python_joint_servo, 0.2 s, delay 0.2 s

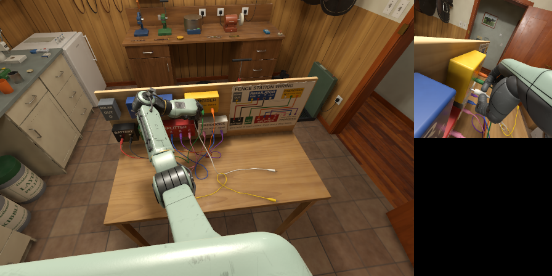R joints -108 53 52 -60 -99 97, 58 744 264, 31 30 -90, 94 0 33, 0, tips 23 42 129, 25 67 131, 8 54 78, -14 51 69. Torso joints 729. Base. Head 83 48. Camera 40 79 847, 8 66 -74, 99 -12 0
arm.servo_j([-1.878, 0.927, 0.914, -1.042, -1.724, 1.688])
arm.gripper.move(0.000)
arm.move_thumb(0.023, 0.042, 0.129)
arm.move_index(0.025, 0.067, 0.131)
arm.move_middle(0.008, 0.054, 0.078)
arm.move_ring(-0.014, 0.051, 0.069)
torso.move(0.729)
base.move(0.000, 0.000, 0.000)
head.move(1.452, 0.839)

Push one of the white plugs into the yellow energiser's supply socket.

arm.servo_j([-1.875, 0.938, 0.892, -1.039, -1.715, 1.698])
arm.move_thumb(0.023, 0.045, 0.127)
arm.move_index(0.026, 0.063, 0.129)
